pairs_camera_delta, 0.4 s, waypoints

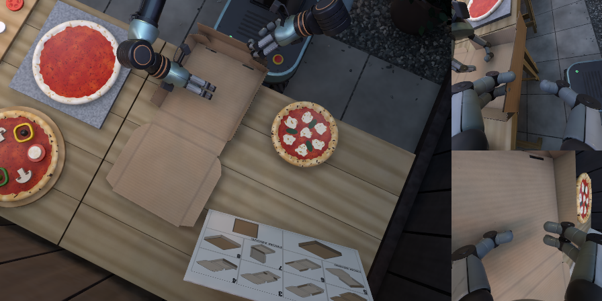R -59 -171 1090, 68 25 69, 59 37 -72, 45, tips 0 -29 129, 12 33 132, -12 33 131. L 80 -301 1055, -70 4 71, 44 -76 48, 40, tips 0 28 129, 12 -24 131, -12 -33 131. Base. Camera 1086, 0 -16 -99

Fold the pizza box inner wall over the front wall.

R: position x=+1 y=-2 z=+16 rotation rx=-0.8 ry=+1.6 rz=-0.7 grip=+16 thumb thumb_x=+0 thumb_y=-16 thumb_z=+3 index index_x=+0 index_y=+0 index_z=+0 middle middle_x=+0 middle_y=+0 middle_z=+0 | L: position x=+6 y=-10 z=+2 rotation rx=-1.9 ry=-1.6 rz=-0.5 thumb thumb_x=+0 thumb_y=+0 thumb_z=+0 index index_x=+0 index_y=-35 index_z=+3 middle middle_x=+0 middle_y=+30 middle_z=-16 | base forward=+0 left=+0 turn_left=+0.0
